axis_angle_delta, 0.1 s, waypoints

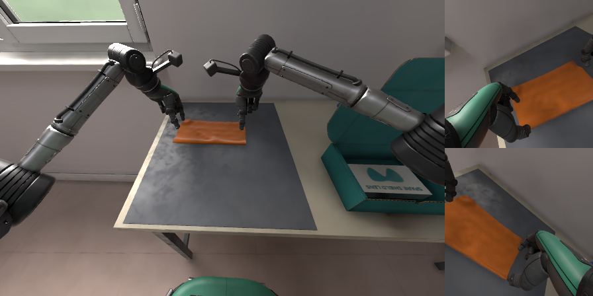R 608 -29 71, -24 0 -97, 97 1 -24, 34, tips 15 13 124, 15 81 125, 6 44 74, -10 41 66, -22 39 59. L 606 178 69, -28 -25 -93, -96 -2 29, 34, tips 15 -13 124, 15 -80 125, 7 -43 74, -10 -40 66, -21 -39 60. Base. Head 3 34. Camera 190 5 395, 67 5 -74, 6 -100 -1

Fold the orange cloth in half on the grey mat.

right position: -2.1 0.1 -0.2; rotation: -0.08 1.00 0.02 1.0; gripper: 3.4; thumb: 0.0 0.0 0.0; index: 0.0 0.0 0.0; middle: 0.0 0.0 0.0; ring: 0.0 0.0 -0.1; little: 0.0 0.0 0.0
left position: -2.0 -0.1 0.1; rotation: 0.84 0.50 0.18 0.4; gripper: 3.4; thumb: 0.0 0.0 0.0; index: 0.0 -0.1 0.0; middle: 0.0 -0.1 -0.1; ring: 0.0 0.0 -0.1; little: 0.0 0.0 0.0
base: 0.0 0.0 0.0
head: 1.1 -0.3
